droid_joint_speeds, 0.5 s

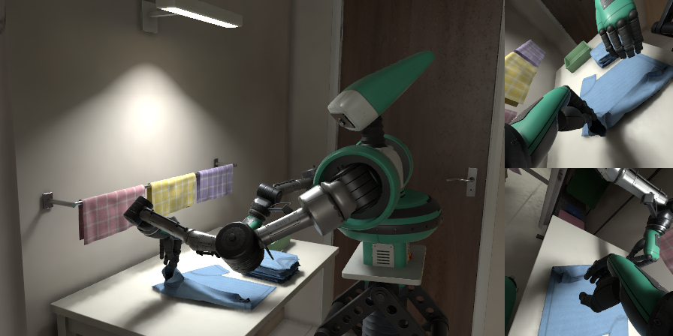R joints 73 33 -85 119 55 -58 26, 372 68 930, 1 0 -100, 46 89 0, 26, tips 15 26 124, 21 68 125, 4 68 125, -12 68 122, -28 70 109. L joints 58 26 -34 60 85 -93 -77, 561 162 930, -1 -10 -100, 9 99 -10, 0, tips 13 -50 123, 22 -46 124, 0 -53 128, -13 -47 122, -28 -49 109. Torso joints 294. Base. Camera -149 1234 1414, 39 -91 -15, -92 -40 1

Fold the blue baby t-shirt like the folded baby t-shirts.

[-0.01, -0.16, -0.07, -0.33, 0.37, 0.22, -0.72, 0.73, 0.000, 0.000, 0.000, 0.000, 0.000, 0.000, 0.000, 0.000, 0.000, 0.000, 0.000, 0.000, 0.000, 0.000, 0.000, 0.00, 0.00, 0.00, 0.00, 0.00, 0.00, 0.00, 1.00, 0.000, 0.000, 0.000, 0.000, 0.000, 0.000, 0.000, 0.000, 0.000, 0.000, 0.000, 0.000, 0.000, 0.000, 0.000, 0.000, 0.000, 0.000, 0.000]
